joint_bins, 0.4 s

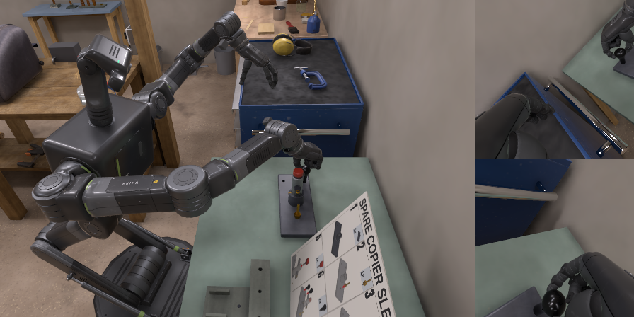R joints 104 -10 -89 51 -98 56 -159, 609 200 887, 0 2 -100, 72 69 1, 10, tips 2 31 123, 21 66 125, 6 45 69, -10 42 62, -22 40 57. L joints 27 93 25 114 94 -93 25, 393 430 1058, 0 0 -100, -100 0 0, 96, tips 15 12 123, 21 -106 124, 4 -106 125, -13 -107 122, -28 -104 102. Torso joints 175. Base. Camera 681 -625 1617, -26 72 -64, 95 30 -6

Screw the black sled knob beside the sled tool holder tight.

128 128 128 129 128 128 128 0 126 116 131 125 139 131 128 128 128 128 128 128 128 128 128 128 128 128 128 128 128 128 255 128 128 128 128 128 128 128 128 128 128 128 128 128 128 128 128 128 128 128
